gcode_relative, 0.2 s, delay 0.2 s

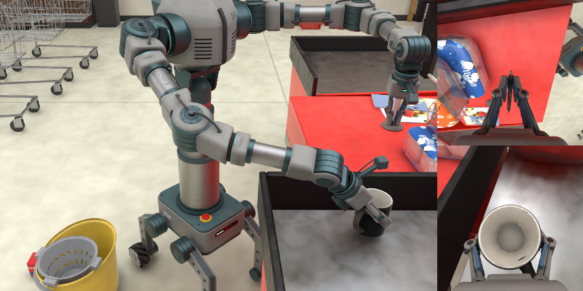R 703 -4 774, 33 63 -71, 89 -46 0, 76. L 579 280 885, -6 8 -100, -78 -62 0, 10. Base. Camera 1006 -794 1405, -64 58 -50, 67 74 -1

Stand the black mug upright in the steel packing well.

T1 G91 G1 X1.1 Y0.4 Z-7.0 A0.0 B0.0 C0.0 S95.7
T2 G91 G1 X0.0 Y0.0 Z0.0 A0.0 B0.0 C0.0 S0.1
